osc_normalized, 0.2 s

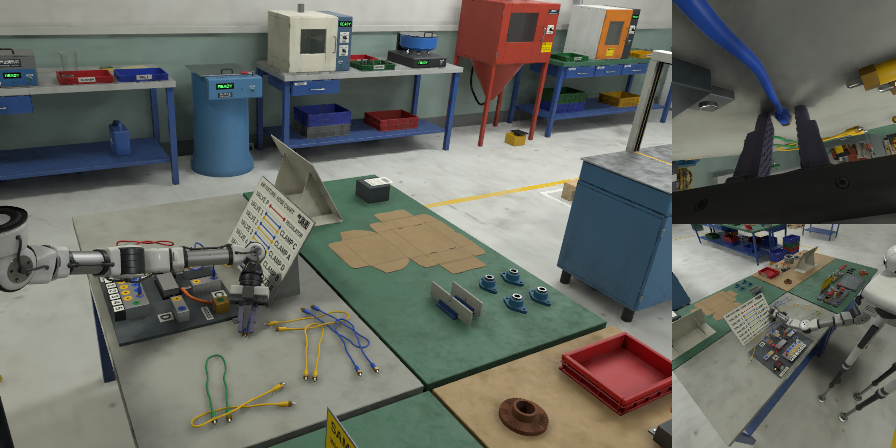R 788 99 16, -26 -69 -68, 93 -36 0, 21. Base. Camera 493 -1255 1003, 34 84 -43, 93 -35 5

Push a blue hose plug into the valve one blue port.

[0.000, 0.000, 0.000, 0.000, 0.000, 0.000, 0.99, 0.000, 0.000, 0.000]
